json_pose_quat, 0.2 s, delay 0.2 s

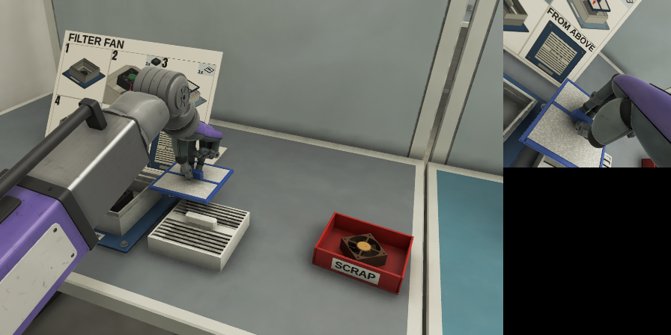R 727 5 94, 1 0 -100, 100 3 1, 8, tips 15 36 122, 24 59 122, 7 59 122, -8 28 64, -17 31 56. Base. Camera 112 -354 514, 81 31 -50, 38 -92 5
{"arm": {"position": [0.727, 0.005, 0.094], "rotation": [0.003, 0.698, 0.716, 0.002], "gripper": 0.008, "thumb": [0.015, 0.036, 0.122], "index": [0.024, 0.059, 0.122], "middle": [0.007, 0.059, 0.122], "ring": [-0.008, 0.028, 0.064], "little": [-0.017, 0.031, 0.056]}, "base": [0.000, 0.000, 0.000]}

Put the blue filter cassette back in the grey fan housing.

{"arm": {"position": [0.680, 0.093, 0.096], "rotation": [0.008, 0.694, 0.720, 0.006], "gripper": 0.000, "thumb": [0.016, 0.049, 0.116], "index": [0.023, 0.054, 0.120], "middle": [0.006, 0.053, 0.119], "ring": [-0.008, 0.029, 0.063], "little": [-0.016, 0.031, 0.057]}}
